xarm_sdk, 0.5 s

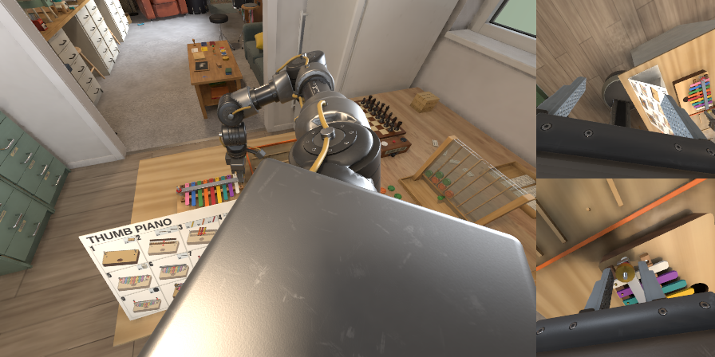R 386 -493 868, 0 0 -100, -44 90 0, 37. L 624 108 1279, 0 0 -100, 0 -100 0, 110. Head -66 52. Camera 81 -69 1498, 25 -56 -79, -91 -41 0
right.set_servo_cartesian([385.6, -493.0, 868.0, 179.8, -0.1, -153.8])
right.set_gripper_position(286)
left.set_servo_cartesian([624.0, 107.9, 1279.4, -180.0, 0.0, 0.0])
left.set_gripper_position(850)
head.move(-66.1, 51.9)

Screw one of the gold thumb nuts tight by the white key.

right.set_servo_cartesian([385.8, -493.3, 868.6, 179.9, 0.2, -92.9])
left.set_servo_cartesian([624.1, 108.0, 1279.4, -180.0, 0.0, 0.0])
head.move(-65.9, 51.9)
